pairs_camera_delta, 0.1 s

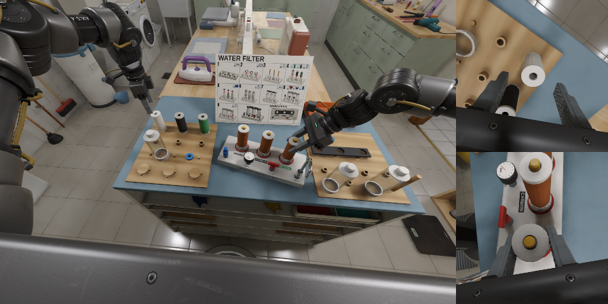R 229 -25 585, -58 45 68, 8 -80 60, 42. L -325 -194 678, 0 59 80, -27 -78 57, 66. Camera 1462, 0 -60 -80

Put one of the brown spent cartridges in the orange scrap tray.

R: position x=+0 y=-2 z=-4 rotation rx=+0.0 ry=-0.1 rz=+0.0 grip=-10 | L: position x=+0 y=+0 z=+0
